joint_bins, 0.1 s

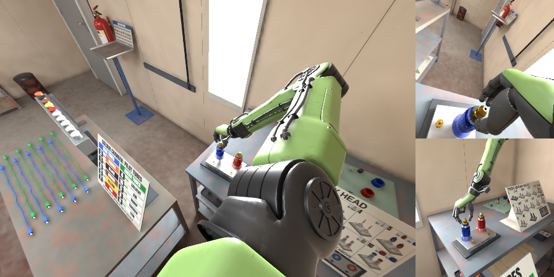R joints -55 92 99 -20 109, 362 -512 989, 0 2 -100, 94 -34 0, 32, tips 14 23 124, 24 70 125, 6 70 126, -10 40 66. Torso joints 893. Base. Head -52 50. Camera 96 -62 1644, 40 -51 -77, -79 -61 0

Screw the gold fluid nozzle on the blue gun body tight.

129 127 125 138 114 87 128 128 128 128 128 128 128 128 128 128 128 128 128 128 128 128 128 128
